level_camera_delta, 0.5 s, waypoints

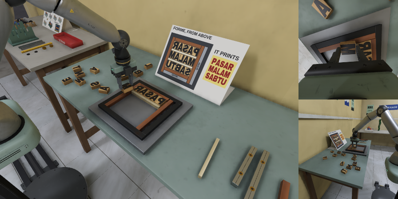R -119 499 686, 0 100 0, 81 0 59, 49. Base. Camera 587, -1 66 75, 100 1 0

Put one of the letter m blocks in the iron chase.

R518508478500477500489 B500500500
